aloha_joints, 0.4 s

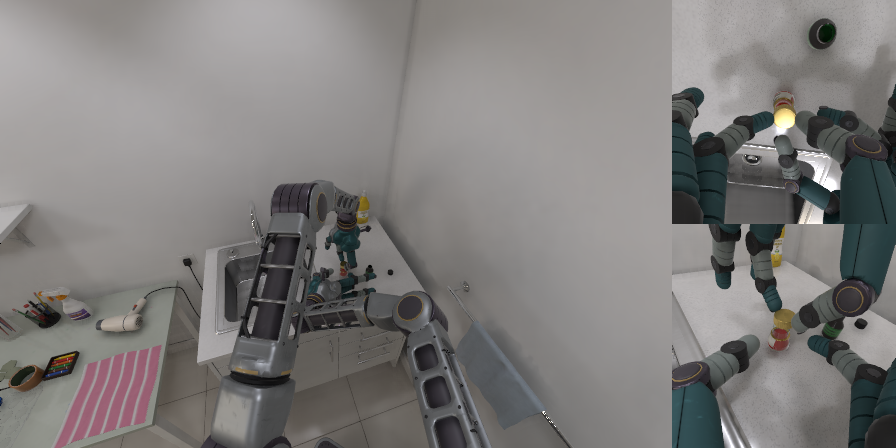R joints -21 99 35 79 26 -85 27, 765 397 63, 94 4 -34, 10 -98 15, 71, tips 0 -51 232, 37 164 207, 0 48 235, -37 164 207. L joints 8 55 -11 70 -15 50 47, 822 402 94, 2 3 -100, -62 -78 -3, 30, tips 0 31 231, 37 -124 232, 0 -27 234, -37 -124 232. Torso joints 253. Camera 55 45 1054, 67 35 -65, 46 -89 0
[0.135, 0.956, -0.196, 1.224, -0.268, 0.871, 0.816, 0.15, 0.000, 0.031, 0.231, 0.037, -0.124, 0.232, 0.000, -0.027, 0.234, -0.037, -0.124, 0.232, -0.361, 1.736, 0.608, 1.381, 0.452, -1.476, 0.479, 0.35, 0.000, -0.051, 0.232, 0.037, 0.164, 0.207, 0.000, 0.048, 0.235, -0.037, 0.164, 0.207, 0.253]

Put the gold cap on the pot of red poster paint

[0.137, 0.956, -0.193, 1.222, -0.269, 0.872, 0.807, 0.07, 0.000, 0.025, 0.229, 0.037, -0.124, 0.232, 0.000, -0.019, 0.231, -0.037, -0.124, 0.232, -0.368, 1.786, 0.591, 1.270, 0.436, -1.406, 0.472, 0.32, 0.000, -0.049, 0.232, 0.037, 0.164, 0.207, 0.000, 0.047, 0.234, -0.037, 0.164, 0.207, 0.252]
